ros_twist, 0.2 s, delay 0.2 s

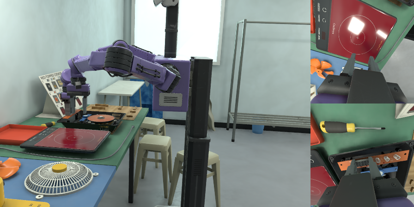R 615 -123 79, -1 -1 -100, -10 -100 1, 38. L 466 206 179, 0 1 -100, -100 -7 0, 41. Base. Camera 108 1468 510, 1 -98 -22, -100 -1 4

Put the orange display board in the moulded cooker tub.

right_twist: {linear: {x: -0.001, y: -0.001, z: -0.004}, angular: {x: 0.00, y: 0.00, z: 0.00}}
right_gripper: {position: 0.000}
left_twist: {linear: {x: 0.000, y: 0.000, z: 0.000}, angular: {x: 0.00, y: 0.00, z: 0.00}}
left_gripper: {position: 0.041}
cmd_vel: {linear: {x: 0.000, y: 0.000}, angular: {z: 0.00}}
